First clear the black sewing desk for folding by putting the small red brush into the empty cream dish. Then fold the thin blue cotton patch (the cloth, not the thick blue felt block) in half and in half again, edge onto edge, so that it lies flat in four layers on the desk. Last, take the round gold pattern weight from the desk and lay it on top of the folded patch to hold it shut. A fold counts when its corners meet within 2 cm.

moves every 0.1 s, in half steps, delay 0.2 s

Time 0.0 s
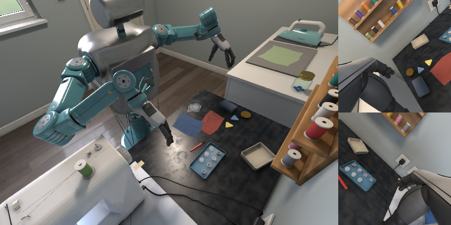C545 R482620341500600500572500431096t515488623i521606624m504606625e400597332 L559611445500600500428500569096t515512623i521394624m504394625e547599525

hold
Lm500502500
Li498500500m500519499
Li496500500m500544485
Li495500500m501554462
Lm502539457
Li498500500m502516470
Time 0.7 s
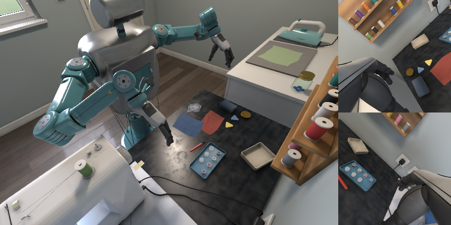C545 R482620341500600500572500431096t515488623i521606624m504606625e400597332 L559611445500600500428500569085t515512623i518395624m504429616e547599525

Lm501504488
Lm500501493
hold
L500502497
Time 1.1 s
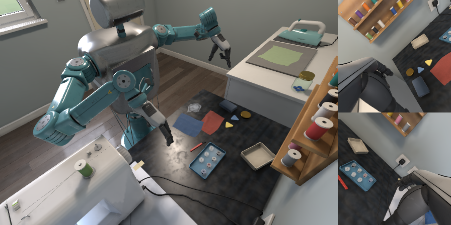C545 R482620341500600500572500431096t515488623i521606624m504606625e400597332 L559611445500600500428500569072t515512623i516395624m506456578e547599525

L501508492500502500500
L499518480500508500500e502496499
L497532471500512500500e502492499
L496542464500514500500e502492499
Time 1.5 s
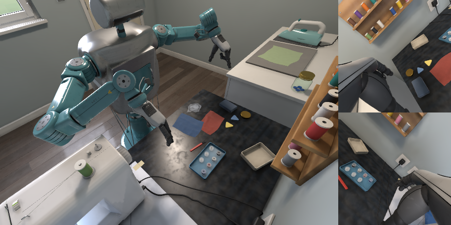C545 R482620341500600500572500431096t515488623i521606624m504606625e400597332 L559612443500600500429500570072t515512623i515394624m506456575e547599524

L495552460500516500500e503492497
L494558461499518498500e502492496
L492562465499518498500e502494499
L490560472498518501500e500492500
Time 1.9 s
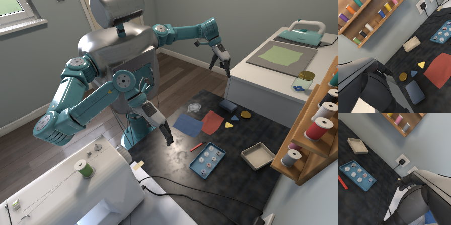C545 R482620341500600500572500431096t515488623i521606624m504606625e400597332 L558621436500600501437500578072t515512623i515394624m506456574e548598524

L491552479498514501500e501494502
L493542488498510501500e500494503
L495526494500506500500e500498503
L497510497e500500500
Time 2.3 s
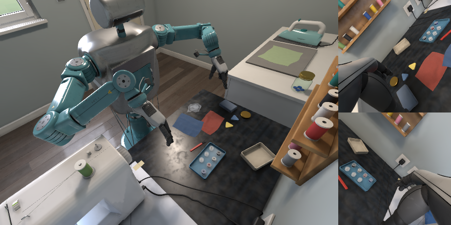C545 R482620341500600500572500431096t515488623i521606624m504606625e400597332 L557633430500600500446500584072t515512623i515394624m506456574e548596523

L499504498500502500500
hold
hold
R492484499500494500500 L492502484498500501500t500499500i500501500
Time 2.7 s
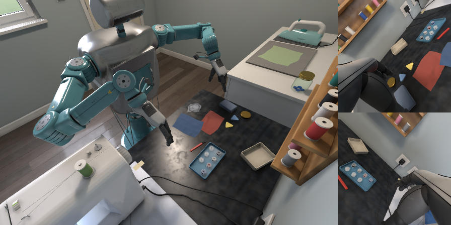C545 R482620340500600500572500431096t515488623i521606624m504606625e400597332 L556636429500600500449500586072t515512623i515394624m506456574e548596523

R483464498500488500500 L481506464497498503500t500494502i500506502
R472442495500482500500 L469512440497498505500t500489501i500511501
R464424494500476500500 L462516425497500505500t500486500i500515498
R454404494500468500500 L458518418495500507500t500489498i500511496
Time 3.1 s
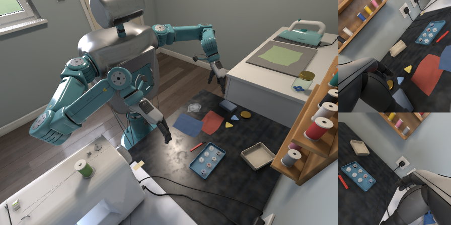C545 R480616340500600500575500434096t515488623i521606624m504606625e398595332 L554636426499600499448500585069t515510624i515397624m506456574e549598520

R445390493500462500500 L455516415495498507500t500491493i500510488e509522414
R440382493500460500500 L455516415495498507500t500489486i500512485
R435384494501460502500 L457516414495498507500t501490485i501511488
R419398502501456502500 L458520415495498507500t501490489i501510494
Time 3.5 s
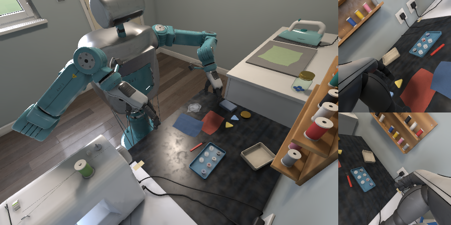C545 R469594339500600499589499455096t515488623i521606624m504606625e391588332 L545640407493600496447500585040t516492620i516417617m506456574e553603502

R402418511501454502500e446470511 L457518416495500507500t501488495i501509499
R383446519500456500500e417480519 L454516416494500508500i501505499
R374472527500458500500e401494528 L455516415494498508500t501492500i501505500
R373492532501460502500 L458522415494498505500t500499499i501505498m500500499
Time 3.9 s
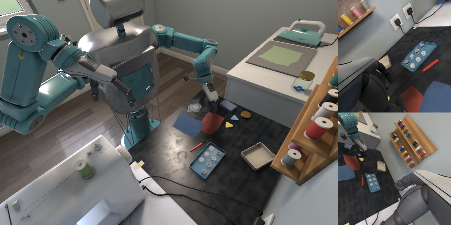C545 R451574340500600500599500486096t515488623i521606624m504606625e382580333 L535644388488599493447499585019t517478607i517430608m506456574e551608484

R381500531501462502500 L459526417494498505500t499505500i500502500m501500500
R395502527501468502500 L461528421494498508500t500500499e466514434
R414502522503474503500 L463530430495500507500t501497500i500500501e466512443
R440502516503482503500 L472526445495500504500t501496500e471512456
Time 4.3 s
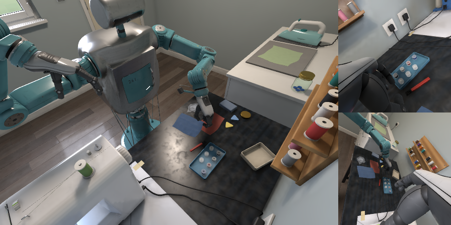C545 R425571346501600499599499515096t515488623i521606624m504606625e362580340 L526649370483598489446500584016t517477606i518434607m506457574e545613467

R464502509503488503500 L482520463t500495499i501506498m499500499e480510473
R481502505500494503500 L493510482t501489495i502512494m499500497
L496502495498500501500t500499500i500499500m499500500
Lm500500501
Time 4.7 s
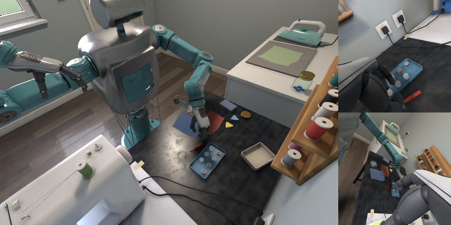C545 R413571349501600500596499528096t515488623i521606624m504606625e351581346 L521654359480597487446500584009t518471606i518438606m506457574e539615457

hold
Li499497501
hold
L502508499
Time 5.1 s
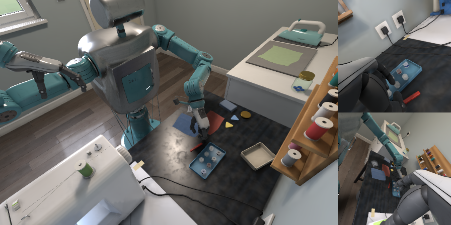C545 R413572349500600500596500528096t515488623i521606624m504606625e351581346 L520654359480597487446500584010t518471606i518435607m506457574e539615456

L503522497500498500500
L503540497t500501500
L502554496
L502562496500498500500
L502560496
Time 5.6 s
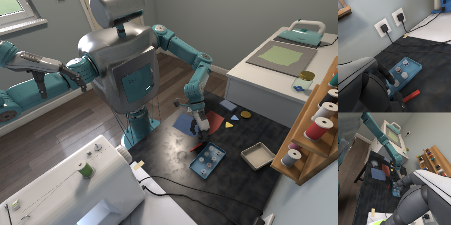C545 R413572349500600500596500528096t515488623i521606624m504606625e351581346 L521658359480597487445500583011t518471606i517434607m506457574e538617456

L502552499
L500538500
L500526500
L499518498
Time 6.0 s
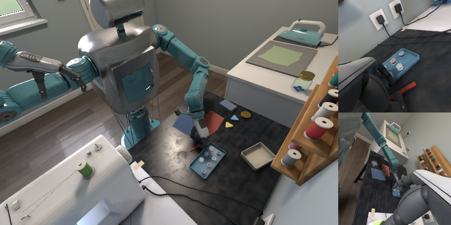C545 R413572349500600500596500528096t515488623i521606624m504606625e351581346 L521671358480597487444500583011t518472606i517434607m506457574e535623457

L500514500
hold
hold
hold
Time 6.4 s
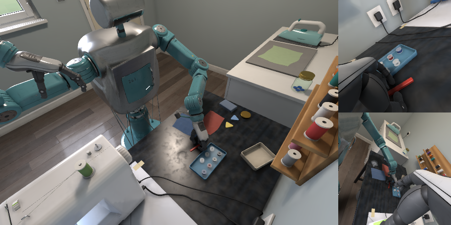C545 R413572349500600500596500528096t515488623i521606624m504606625e351581346 L521675358480597486444500583011t518472606i517434607m506457574e533625457

hold
hold
L500502500e503494500
L500504500
hold
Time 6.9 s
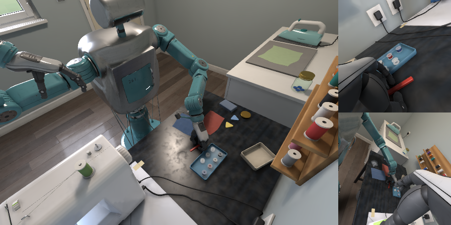C545 R413572349500600500596500528096t515488623i521606624m504606625e351581346 L521675358480597486444500583011t518472606i517434607m506457574e533625457

L500504500
hold
hold
L500502500
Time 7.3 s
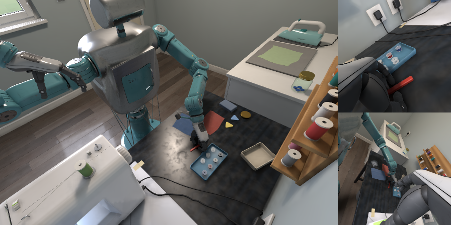C545 R413572349500600500596500528096t515488623i521606624m504606625e351581346 L521676358480597486444500583011t518472606i517434607m506457574e534625457

L500506500
hold
hold
Lt500498500i500502500
Lt500495500i501505500
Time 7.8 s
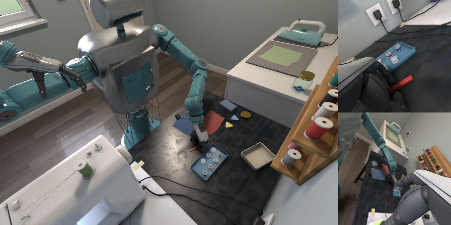C545 R413572349500600500596500528096t515488623i521606624m504606625e351581346 L521676358480597486444500583011t518472606i517434607m506457574e533625457

hold
Li501505500
Li500505500
Lt500498501
Lt500498501i500505501
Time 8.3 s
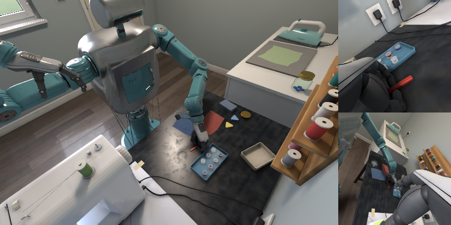C545 R413572349500600500596500528096t515488623i521606624m504606625e351581346 L521676358480597486444500583005t518468606i518439607m506457574e533625457

Lt500497500i501505500
Lt500501500i500500499
Lt500499498i500501498m500500499
Lt500497498i500503498m500500497
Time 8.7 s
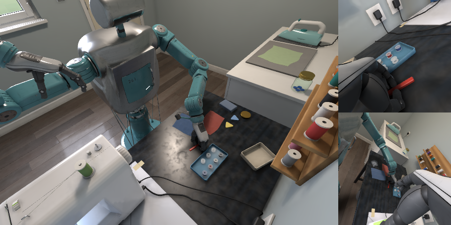C545 R413572349500600500596500528096t515488623i521606624m504606625e351581346 L521676358480597486444500583001t518466607i518443608m506457574e533625457

Lt500496498i501505498
Lm500500497
Lt500495499i501505498m500500497
Lm500500497
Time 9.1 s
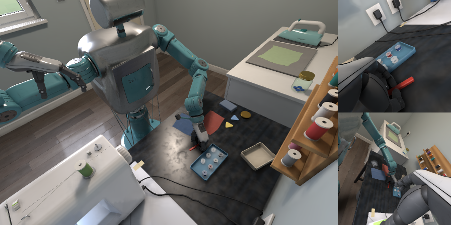C545 R413572349500600500596500528096t515488623i521606624m504606625e351581346 L521677358480597486444500583000t518465605i519444607m506457571e533625457

Lt500495498m500500497
Li501506498m500500497
L500500500
L500494500i501506497m500500497
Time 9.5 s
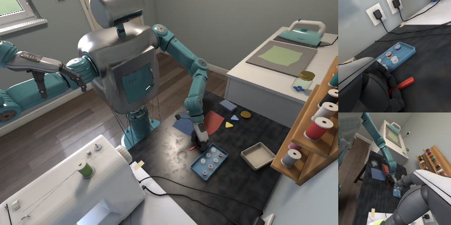C545 R413572349500600500596500528096t515488623i521606624m504606625e351581346 L521676358480597486444500583000t518465606i519444608m506456568e533625457

L500488500
L500480500t500497499i500504498m500499498
L500476500500498500500t500498499i500502498m500499500
L500468500499496498500m500500501
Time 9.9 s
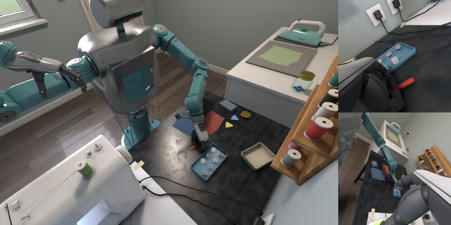C545 R413572349500600500596500528096t515488623i521606624m504606625e351581346 L521675358480597487444500583000t518465606i519444608m506456564e534625457

L500456500499494498500m500500502
L502440499497490497500m500500502
L510430497497486497500
L534434490497484497500e512466490
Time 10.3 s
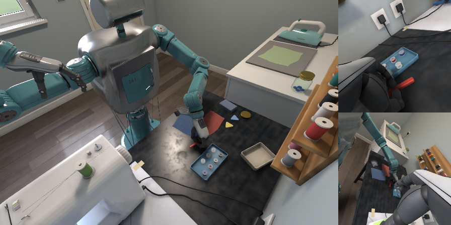C545 R413572349500600500596500528096t515488623i521606624m504606625e351581346 L521670358481597486443501582000t518465606i519444608m506456564e535622457

L557448481497484497500e511466488
L572466477496484495500e505474488
L572482477496486495500e501482489
L556490482497490497500
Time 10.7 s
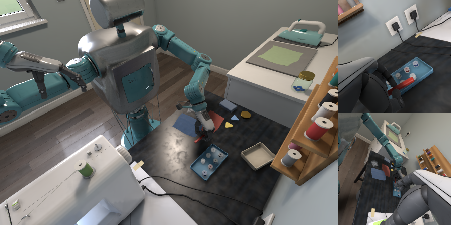C545 R413572349500600500596500528096t515488623i521606624m504606625e351581346 L528655356485597481433504574000t518465606i519444608m506456566e537616455

L538494489499492498500m500500501
L519496495
hold
Lt501498500
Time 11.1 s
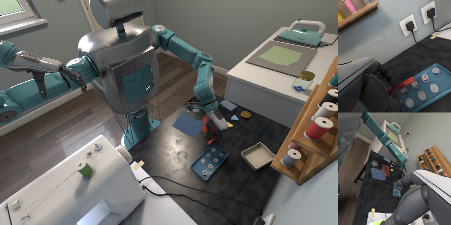C545 R413572349500600500596500528096t515488623i521606624m504606625e351581346 L540652352489597479427507569000t518465606i519444608m506456566e537613453

L500502500
hold
R500502500 L500500500
R500508500e500506497 L500498500
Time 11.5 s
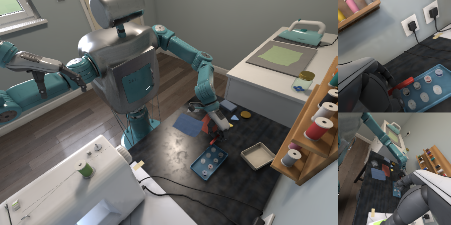C545 R413572349500600500596500528096t515488623i521606624m504606625e351581346 L541652352489597478427507568001t518465606i519444608m506456567e537613452

R502512499e505516496
R500518497e506520495 Le510512500
R502520499e506524495 Le512512498
R500524500e505528493 L500496500e513516497
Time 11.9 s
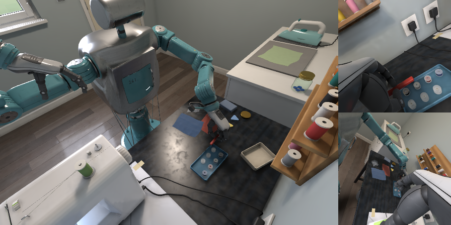C545 R413573349500600500596500528096t515488623i521606624m504606625e351583346 L541652352489597478427507568001t518465606i519444608m506456567e538614452

R500528500e505532493 Le515520496
R502534499501500502500e503536495 L500498500e516522494
R500536500e503538495 Le518522493
R500538500e502540496 Le519526492
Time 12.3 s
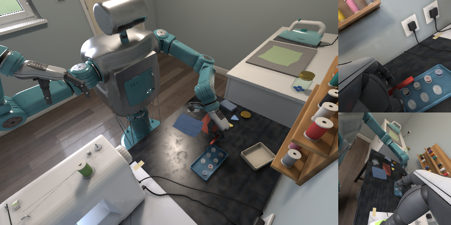C545 R413578349500600500596500528096t515488623i521606624m504606625e352589345 L541652352489597478427507568001t518465606i519444608m506456567e541618451

R499540498e500542497 Le521526491
R500542500e499542498 Le519528489
R500544500e492540506 Le519528489
R500546500e484532516 Le518526487
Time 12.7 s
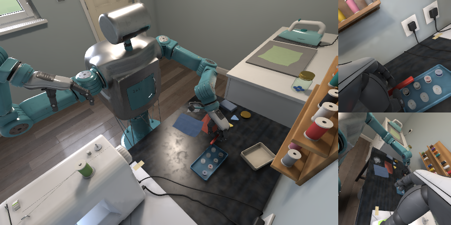C545 R413586349499600500596501528096t515488623i521606624m504606625e353597344 L541652352489597478427507568001t518465606i519444608m506456567e545623450

R500546500e479528522 L500498500500500500500e518526487
R500546500e481526524 Le517528486
R500544500e484528521 Le516526484
R500542500e488530517 L499500498e516524484
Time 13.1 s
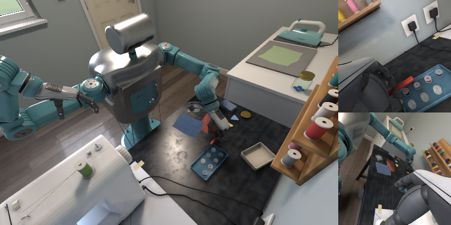C545 R413595349499600500596501528096t515488623i521606624m504606625e350604347 L541652352489597478427507568001t518465606i519444608m506456567e548629447

R500540500e493532514 Le516524484
R500540500e498536510 Le516524484
R500538500e501538504 Le514524483
R498534501e504538502 L500500500e514524483
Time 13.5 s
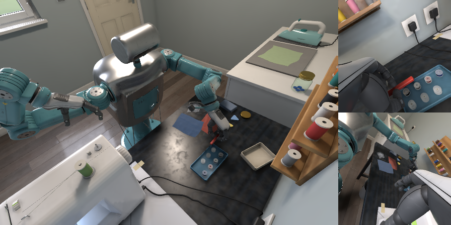C545 R413605349499600500596501528096t515488623i521606624m504606625e347611351 L541652352489597478427507568001t518465606i519444608m506456567e552634444

R498530501e504534502 Le513522484
R498526501e503528503 L500502500e510518487
R498520501e500522503 Le507512489
R498518501e500518503 Le506510492
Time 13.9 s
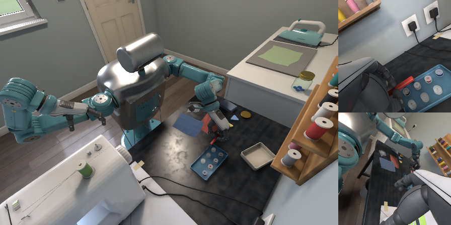C545 R413613349499600500596501528096t515488623i521606624m504606625e347618352 L541652352489597478427507568001t518465606i519444608m506456567e555639440

R500514500e500514503 L502504499
R500510500e500512500
hold
hold
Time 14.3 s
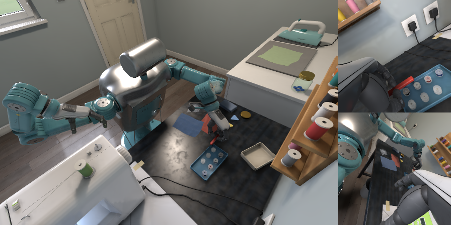C545 R413617349499600500596500528096t515488623i521606624m504606625e347622352 L541652352489597478427507568001t518465606i519444608m506456567e556642438

R500500500500500500500 L500502500
hold
hold
L519502495500496500500
L539504488499494498500
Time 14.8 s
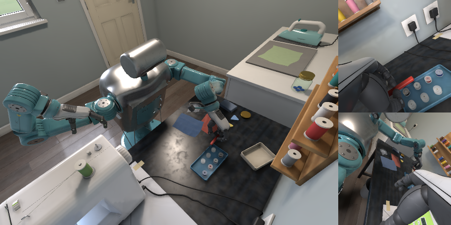C545 R413617349500600500596500528096t515488623i521606624m504606625e347623352 L541652352489597478427507568001t518465606i519444608m506456567e556642438

L564504480497490497500
L583504475496486498500
L595504471495484497500
L601506468496482495500t500497498
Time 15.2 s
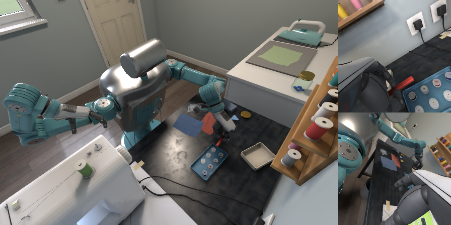C545 R413617349500600500596500528096t515488623i521606624m504606625e347623352 L549653350491597477424508565001t518465606i519444608m506456567e557642439

L603512467496480495500t500496498i501504499m500500499
L601520468495482494500m500500498e490488485
L591530472496488495500t500496498i501505498m500499497
L575536477t500495498
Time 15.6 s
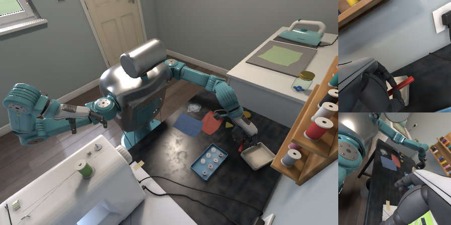C545 R413617349500600500596500528096t515488623i521606624m504606625e347623352 L568654344495597474418511556000t518465606i519444608m506456567e555640436

L553536482i501505497
L532528489t500494498i501506497m500500499
L513514494
Lt500496498i500505498
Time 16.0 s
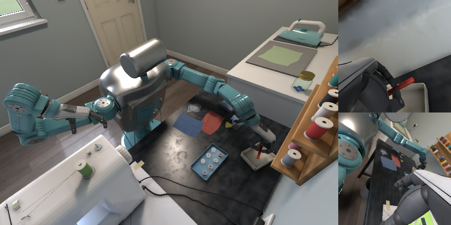C545 R413617349500600500596500528096t515488623i521606624m504606625e347623352 L587661338499596473414513550000t518465606i519444608m506455564e553639433

L502502499t500498499i500503498m500500501
Lm500501502
Lm500501503
L498502501
